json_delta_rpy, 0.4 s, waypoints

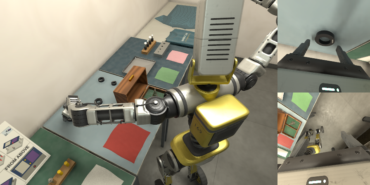R 351 -305 469, 0 0 -100, 0 -100 0, 110. L 471 640 37, 35 36 -86, -72 69 0, 88. Base. Camera -318 402 910, 65 -21 -73, -37 -93 -6

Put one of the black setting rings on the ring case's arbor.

{"right": {"position": {"x": 0.0, "y": -0.3, "z": -0.5}}, "left": {"position": {"x": 0.8, "y": 0.8, "z": -22.1}, "rotation": {"roll": -0.4, "pitch": 0.5, "yaw": 0.4}}, "base": {"forward": 0.0, "left": -0.1, "turn_left": 0.0}}
